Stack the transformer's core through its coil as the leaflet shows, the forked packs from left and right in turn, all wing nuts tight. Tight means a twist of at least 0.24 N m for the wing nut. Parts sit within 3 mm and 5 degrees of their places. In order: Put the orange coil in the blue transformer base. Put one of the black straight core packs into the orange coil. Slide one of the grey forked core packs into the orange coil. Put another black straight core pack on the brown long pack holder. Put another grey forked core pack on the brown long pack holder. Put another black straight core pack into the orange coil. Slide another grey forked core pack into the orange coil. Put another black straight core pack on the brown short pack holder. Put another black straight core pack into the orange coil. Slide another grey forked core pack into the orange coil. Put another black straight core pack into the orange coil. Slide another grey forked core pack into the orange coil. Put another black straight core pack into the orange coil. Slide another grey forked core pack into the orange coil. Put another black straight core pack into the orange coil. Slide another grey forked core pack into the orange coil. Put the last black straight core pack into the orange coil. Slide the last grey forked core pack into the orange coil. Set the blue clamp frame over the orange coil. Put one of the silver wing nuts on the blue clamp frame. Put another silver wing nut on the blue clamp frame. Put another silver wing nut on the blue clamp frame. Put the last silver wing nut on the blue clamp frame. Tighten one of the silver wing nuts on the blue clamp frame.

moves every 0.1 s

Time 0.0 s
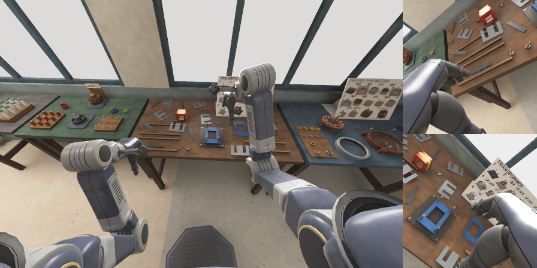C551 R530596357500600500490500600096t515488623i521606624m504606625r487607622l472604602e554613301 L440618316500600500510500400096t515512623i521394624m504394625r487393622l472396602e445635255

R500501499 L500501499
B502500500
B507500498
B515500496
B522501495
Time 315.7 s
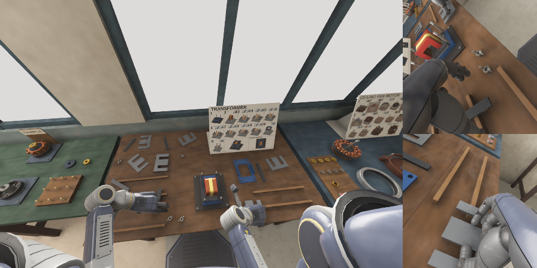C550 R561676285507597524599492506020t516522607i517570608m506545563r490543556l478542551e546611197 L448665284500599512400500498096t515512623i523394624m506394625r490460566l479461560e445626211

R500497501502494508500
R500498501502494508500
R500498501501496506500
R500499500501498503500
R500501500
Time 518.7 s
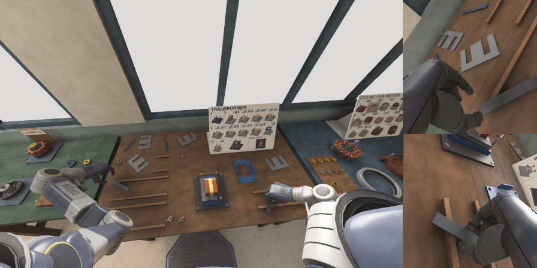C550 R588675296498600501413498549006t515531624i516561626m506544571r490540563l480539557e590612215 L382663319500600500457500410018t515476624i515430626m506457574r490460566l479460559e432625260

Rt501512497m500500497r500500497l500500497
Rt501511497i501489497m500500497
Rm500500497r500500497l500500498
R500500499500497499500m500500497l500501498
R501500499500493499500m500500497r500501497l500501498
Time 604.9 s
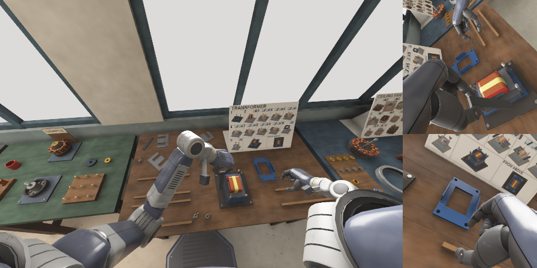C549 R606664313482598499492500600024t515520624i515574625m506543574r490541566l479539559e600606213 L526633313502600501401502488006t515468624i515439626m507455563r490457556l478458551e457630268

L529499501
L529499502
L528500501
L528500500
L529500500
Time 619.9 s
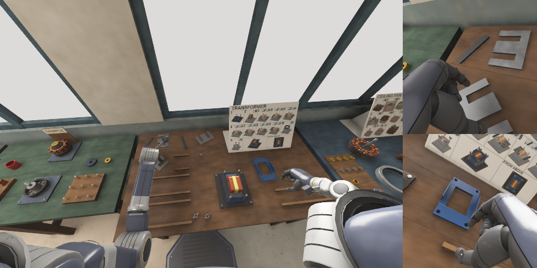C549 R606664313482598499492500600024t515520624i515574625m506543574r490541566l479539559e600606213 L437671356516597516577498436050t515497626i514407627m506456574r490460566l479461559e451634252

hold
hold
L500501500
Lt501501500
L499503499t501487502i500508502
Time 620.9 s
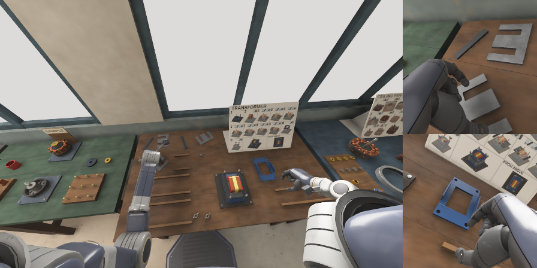C549 R606664313482598499492500600024t515520624i515574625m506543574r490541566l479539559e600606213 L437677356515598516577498436045t515496625i515416618m506456574r490460566l479461559e451635252

L498513499t500496494i501511487
L498512499t501490486i501508492
L499510499t500489484i500502498
L499507499t500490487i500502499
L499504499t499499500i500502500
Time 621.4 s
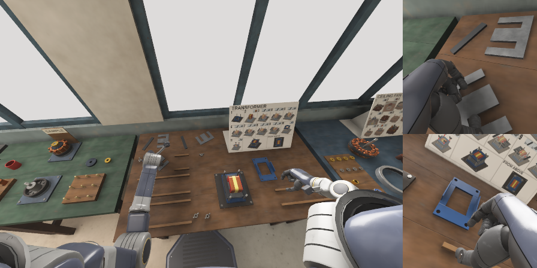C549 R606664313482598499492500600024t515520624i515574625m506543574r490541566l479539559e600606213 L437682356515598516577498436026t516482608i516426607m506456574r490460566l479461559e450635251

Lt500500503i501505499m500500498r500500499l500500499
Lt501499498i500501500m500501500r500500501l500501500
Lt501495495i500502499m500500499r500500499l500500499
Lt501492495i501503499m500500497r500500497l500500498
Lt500498499i500498501m500500501r500500501l500500501
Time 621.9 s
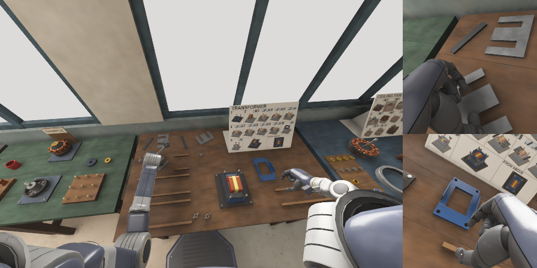C549 R606664313482598499492500600024t515520624i515574625m506543574r490541566l479539559e600606213 L437682356515598516577498436019t516478606i517430606m506456572r490460564l479461558e450635251

Lr500500502
Li499497501r500500502
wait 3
L499502499
L499503499
L499505499
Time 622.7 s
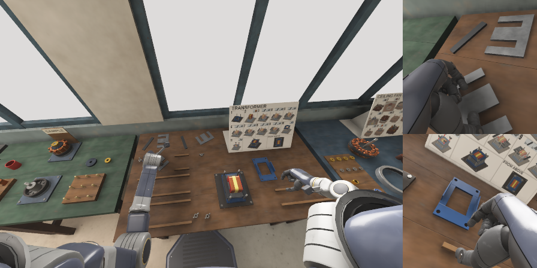C549 R606664313482598499492500600024t515520624i515574625m506543574r490541566l479539559e600606213 L437683356515598516577498436022t516479607i517427608m506457575r490460566l479461560e450635251

L499505499
L499505499
L499505499
L499505499
L499504499
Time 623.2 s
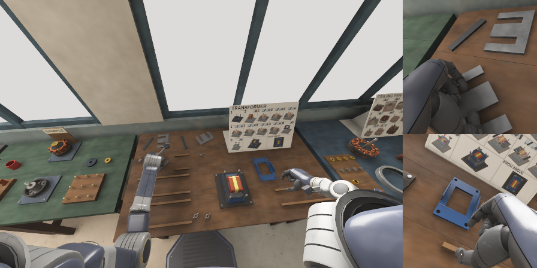C549 R606664313482598499492500600024t515520624i515574625m506543574r490541566l479539559e600606213 L437685356515598516577498436022t516479607i517427608m506457575r490460566l479461560e450635251

L500503500501500500500
L500503500
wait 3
L499501499
L499502499
hold
L500503499
hold
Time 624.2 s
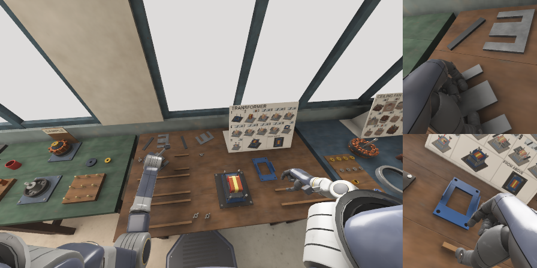C549 R606664313482598499492500600024t515520624i515574625m506543574r490541566l479539559e600606214 L437686356515597517577499436022t516479606i517427608m506457575r490460566l479461560e450635251

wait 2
Lt501495500i501505500
hold
Li500502500
Lt500499500i500502499m500500499
Lt500496499i500505498m500500498r500499498l500500498
L499502499t500493498i501508497m500500497r500500497l501500497
Lt501492498i502509497m500500497
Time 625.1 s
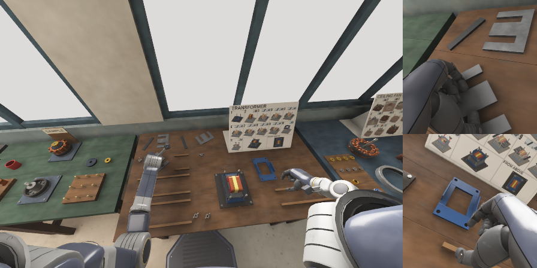C549 R606664313482598499492500600024t515520624i515574625m506543574r490541566l479539559e600606214 L437686356515597517577499436020t517478606i517429608m506457572r490460564l479461558e450635251

Lt501491498m500500497r500500497l501499497
L500503499m500500497r500500497
Lt500491497i501509497m500500497l500500498
L500502499m500500497r500500497l500500498
hold
Lm500500497r500499497l500499498
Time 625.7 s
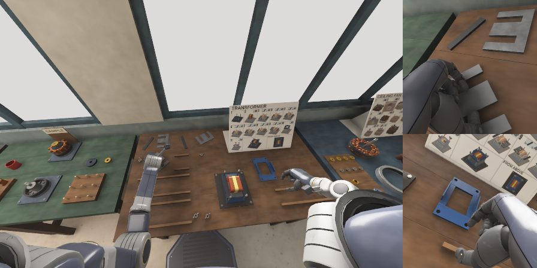C549 R606664313482598499492500600024t515520624i515574625m506543574r490541566l479539559e600606214 L437686356515597517577499436020t517478606i517429608m506457567r491460559l479460554e450635251

hold
Lm500500497l500499498
L499499499m500499498r499499498
L499495499
L500490498
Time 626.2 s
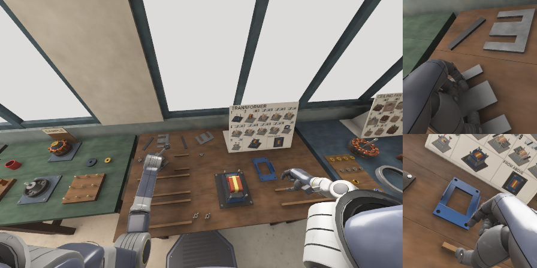C549 R606664313482598499492500600024t515520624i515574625m506543574r490541566l479539559e600606213 L437685356515597516577499436020t517477607i517429608m506456564r490459557l479459552e450635251

L501486497500502500500m500499499r500498499l500499499
L501487493500505500500
L502493487501508500500
L503497482500511499500
L503498480500512499500
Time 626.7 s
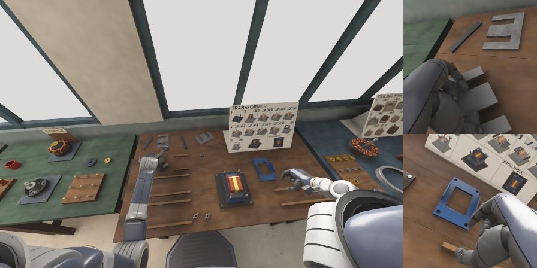C549 R606664313482598499492500600024t515520624i515574625m506543574r490541566l479539559e600606213 L438681350517597514569498428020t517477607i517429608m506455563r490457556l478458551e450635245

L503498480500512500500
L504500480500512500500
L504500480500512500500
L504500480500511500500
L504500480501511500500
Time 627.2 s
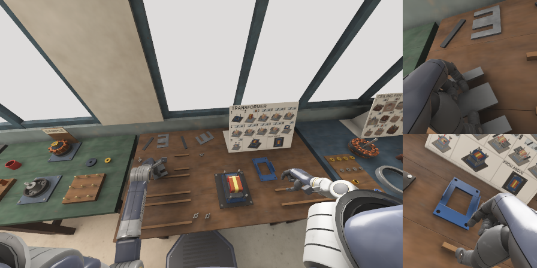C549 R606664313482598499492500600024t515520624i515574625m506543574r490541566l479539559e600606213 L440680340520597510551498414020t517477607i517429608m506455563r490457556l478458551e449635233

L504499480500512500500
L504499480500512499500
L504499480500512499500
L503500479500512500500
L504500479500512500500
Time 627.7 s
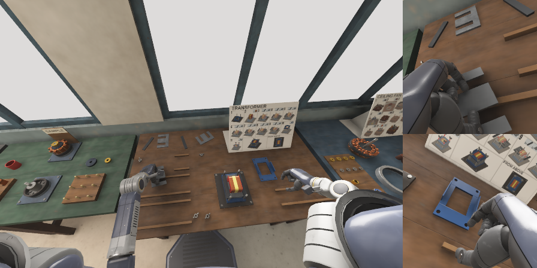C549 R606664313482598499492500600024t515520624i515574625m506543574r490541566l479539559e600606214 L443680329522597506530499405020t517477607i517429608m506455563r490457556l478458551e449634223

L505501479500512500500
L505501480500512500500
L504502482500511500500
L502504486500508500500
L501508490500505499500
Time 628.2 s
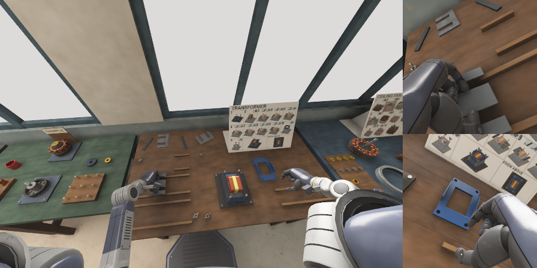C549 R606664313482598499492500600024t515520624i515574625m506543574r490541566l479539559e600606214 L445680319522597501511499401020t517477607i517429608m506455563r490457556l478458551e449632216

L500509495
L499508498
L499505499499500500500
hold
hold
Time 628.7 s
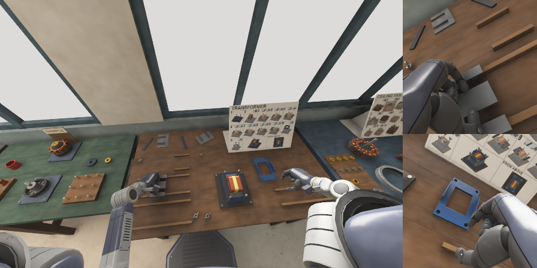C549 R606664313482598499492500600024t515520624i515574625m506543574r490541566l479539559e600606214 L445682318523597500509498400020t517478607i517429608m506455563r490457556l478458551e449632216

L499505499500500500500t501494498i501506498
Lt500499500i500501500
Lt500501500i500499500
Lt499503500i499498500
hold
Lt500501500
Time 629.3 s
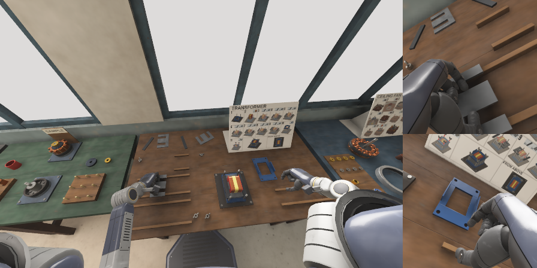C549 R606664313482598499492500600024t515520624i515574625m506543574r490541566l479539559e600606214 L445683318523597500509498400023t516480606i517428608m506455563r490457556l478458551e449631216

L500503499i500499500
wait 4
L500504500
L500505500
Lt500501501
hold
L499505499
Li500499501
L500501499
L500495498t499500500
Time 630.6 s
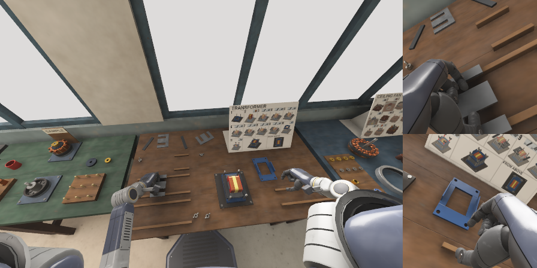C549 R606664313482598499492500600024t515520624i515574625m506543574r490541566l479539559e600606214 L445682318523597500508498400024t517480607i517427608m506455563r490457556l478458551e449632216

L499488499501500501500m500501502r500501501l500501501
L497482499501500503500t500499499i500500499m500501505r500501502
L497483499501500503500m500500506r500502506l501502505
L498489499501500502500m500500506r500501504l500501504
L499496499m500500506r500501507l501502504
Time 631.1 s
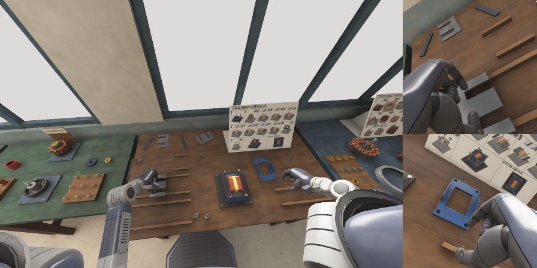C549 R606664313482598499492500600024t515520624i515574625m506543574r490541566l479539559e600606214 L445673318519598502509500400023t516479606i517427608m506456569r490459560l479460555e449631215

L499500499m500501505l501502503
Lr500501504l501501503
hold
Lr500500501
Lt500501502i499499503
Lt501506509i498492511
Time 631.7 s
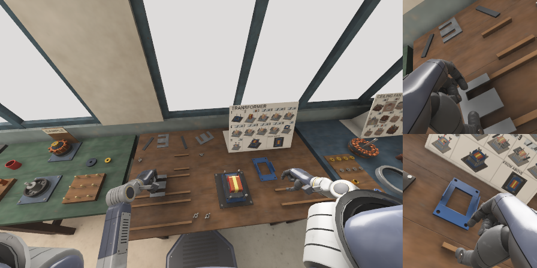C549 R606664313482598499492500600024t515520624i515574625m506543574r490541566l479539559e600606214 L445673318519598502508500400024t516480608i516426610m506457574r490460566l479461558e449631215

Lt502517516i498480516
Lt499527515i499473512l500500501
Lt498525508i501479505
hold
Lt499507498i501497499
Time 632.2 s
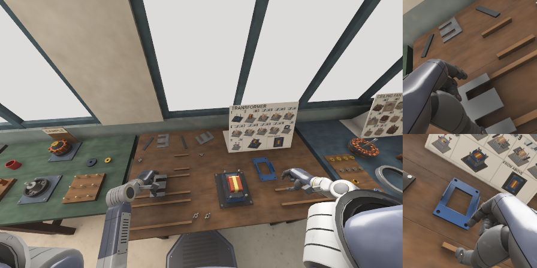C549 R606664313482598499492500600024t515520624i515574625m506543574r490541566l479539559e600606214 L445673318519598502508500400069t516510624i515396624m506457574r490460566l479462559e449631215

hold
hold
Li500499500
hold
hold
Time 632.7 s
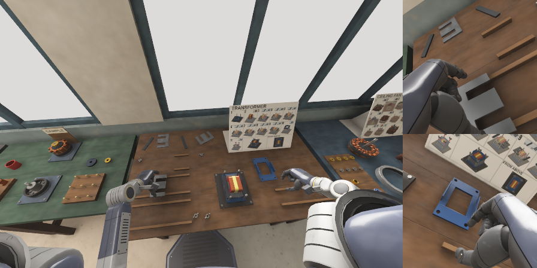C549 R606664313482598499492500600024t515520624i515574625m506543574r490541566l479539559e600606214 L445673318519598502508500400072t515512623i515394624m506457574r490460566l479462559e449631215

hold
L500504499t500490501i500504501
L500506499501499501500t500483502i500511502
L499507499t500484501i500513501
L499508500t500487500i500514500
L499508500t500488500i500511500
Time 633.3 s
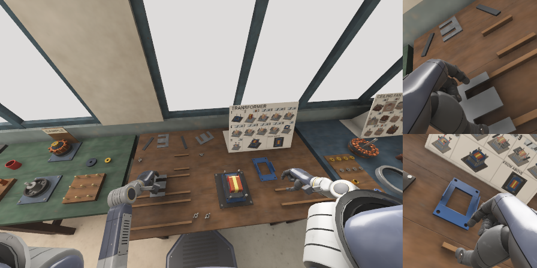C549 R606664313482598499492500600024t515520624i515574625m506543574r490541566l479539559e600606214 L444675318518598502509501400047t515495624i515409625m506457574r490460566l479462559e449631214

L499507500501500500500t500487500i500512500
L499506500t500489500i500513500
Lt500497500
L500503500t500499500
Lt500503500i499500500
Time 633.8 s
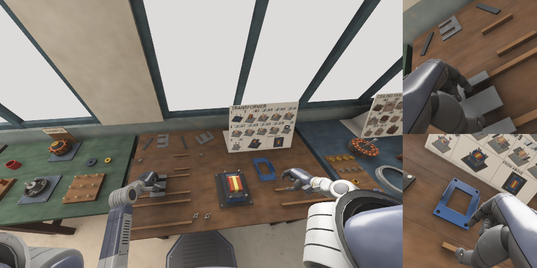C549 R606664313482598499492500600024t515520624i515574625m506543574r490541566l479539559e600606214 L445676318518598503509501400027t515483624i515425625m506457574r490460566l479462559e449631214

Lt500497500i500504500l500499500
Lt500498500i500501500
L499503499t500494499i501505499
Lt500499500i500499500
hold
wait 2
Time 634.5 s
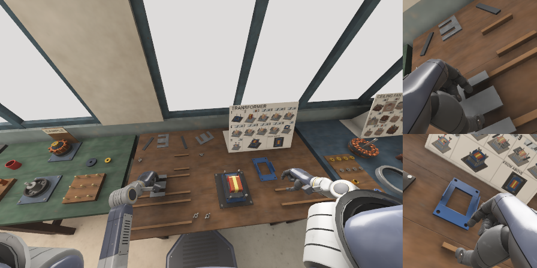C549 R606664313482598499492500600024t515520624i515574625m506543574r490541566l479539559e600606214 L444676318518598503509502400024t515480624i515426625m506457574r490460566l479461559e449631214

L500504499
L500506499
L500507498500500499500
L499506498
L499506499
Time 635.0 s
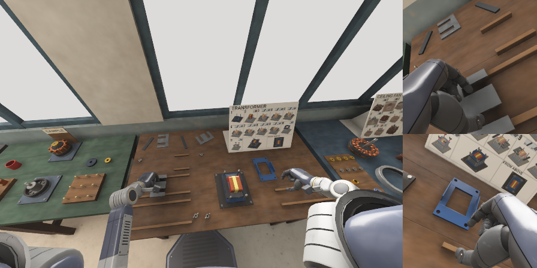C549 R606664313482598499492500600024t515520624i515574625m506543574r490541566l479539559e600606214 L445678318519598503509501400024t515481624i515426625m506457574r490460566l479461559e449631214

L499507499
L500507499
L500507499
L500507500
L499506499
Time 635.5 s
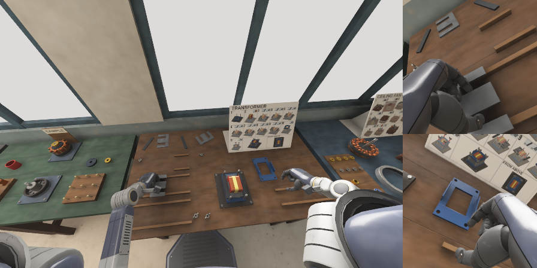C549 R606664313482598499492500600024t515520624i515574625m506543574r490541566l479539559e600606214 L445680318519598503509501400024t515480624i515426625m506457574r490460566l479461559e449631214

L499505499
hold
hold
Lt499501500
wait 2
Lt500495500i500505500
hold
Li499500500
Li500504499
Lt500491498i501510498m500500498r500500498l500500498
